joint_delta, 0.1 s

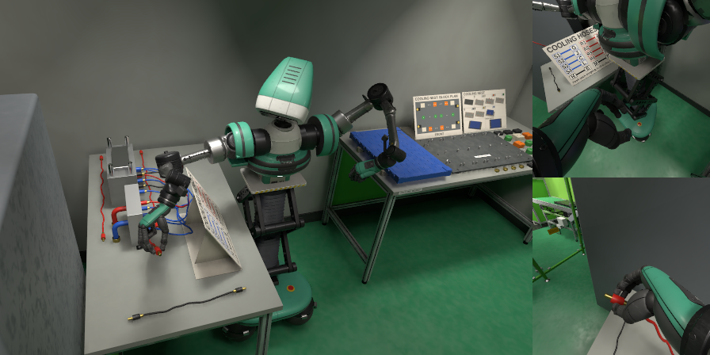R joints 55 81 -28 88 -134 82 -90, 516 -615 1201, 50 3 -86, 13 -99 4, 14, tips 15 31 124, 24 59 125, 6 60 125, -10 43 56, -22 41 51. L joints -2 132 0 117 -20 88 94, 254 291 1143, -35 20 -92, 32 94 9, 29, tips 15 -25 124, 24 -69 125, 7 -68 125, -10 -40 66, -21 -39 60. Torso joints 321. Base. Camera 1444 -670 2093, -76 33 -56, 35 93 8

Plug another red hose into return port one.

R584454507470473544448486t501513497i499493498m500495498r500500500l500500500 L499500500500500500500501t500500500i500500500m500499500r500500500l500499499 B500500500
